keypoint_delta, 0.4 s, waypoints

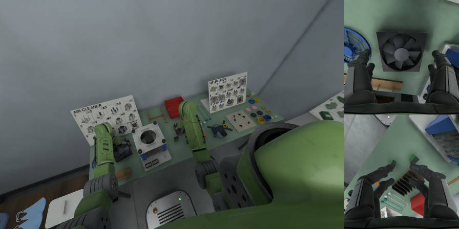R 81 717 403, 0 100 0, -92 0 40, 35, tips 18 -26 147, 18 25 146, -18 25 146, -18 -25 146. L -378 826 341, 1 100 0, 85 -1 53, 126, tips 18 74 147, 18 -74 147, -18 -74 146, -18 74 146. Base. Head -21 52. Camera 886, 0 79 62, 100 0 0

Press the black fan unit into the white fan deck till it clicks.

R500500500496500502504500499i500500500m500500500r500500500 L501533498t500500499i500500499m500500500r500500500 B500500500 E500500
